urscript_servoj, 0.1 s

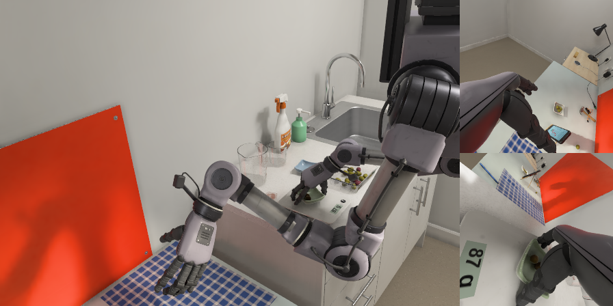R joints -29 0 119 16 -50 -53, 324 -248 36, 24 -22 -95, 76 65 3, 96, tips 15 -12 123, 26 105 125, 5 105 126, -11 40 64, -27 38 58. L joints 12 5 110 -32 -99 127, 504 412 267, 72 10 -69, 43 -84 32, 96, tips 15 12 123, 26 -105 124, 5 -106 125, -16 -106 122, -40 -102 103. Torso joints 750. Base. Camera 99 924 851, 36 -81 -47, -93 -37 -7
servoj([-0.5084, 0.0049, 2.0849, 0.2874, -0.8768, -0.9195]) # right
rq_move(0) # right
set_thumb([0.015, -0.012, 0.123]) # right
set_index([0.026, 0.105, 0.125]) # right
set_middle([0.005, 0.105, 0.126]) # right
set_ring([-0.011, 0.040, 0.064]) # right
set_little([-0.027, 0.038, 0.058]) # right
servoj([0.2132, 0.0848, 1.9220, -0.5538, -1.7201, 2.2099]) # left
rq_move(0) # left
set_thumb([0.015, 0.012, 0.123]) # left
set_index([0.026, -0.105, 0.124]) # left
set_middle([0.005, -0.106, 0.125]) # left
set_ring([-0.016, -0.106, 0.122]) # left
set_little([-0.040, -0.102, 0.103]) # left
set_torso([0.750])
set_base([0.000, 0.000, 0.0000])

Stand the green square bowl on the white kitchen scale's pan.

servoj([-0.5092, 0.0052, 2.0861, 0.2872, -0.8774, -0.9189]) # right
set_thumb([0.016, -0.013, 0.123]) # right
set_index([0.026, 0.106, 0.125]) # right
set_middle([0.005, 0.107, 0.126]) # right
set_ring([-0.012, 0.040, 0.065]) # right
set_little([-0.027, 0.038, 0.059]) # right
set_base([0.000, 0.000, 0.0001])
